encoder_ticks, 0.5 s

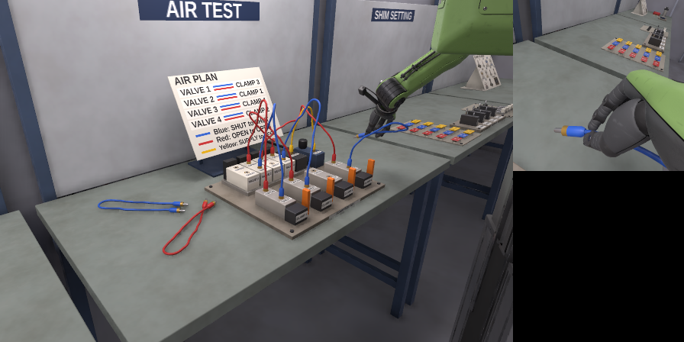R joints -50 62 114 -79 160, 219 -534 1009, 33 -20 -92, -32 -94 9, 0, tips 20 38 124, 21 57 126, 6 33 91, -11 41 110. Torso joints 937. Base. Camera 204 692 1361, 30 -87 -39, -94 -33 0
1481,2755,3341,1153,3866,0,20,38,124,21,57,126,6,33,91,-11,41,110,937,0,0,2048

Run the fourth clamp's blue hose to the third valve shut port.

1390,2845,3416,1116,3924,0,21,44,123,21,50,123,6,33,91,-11,40,109,937,0,0,2048
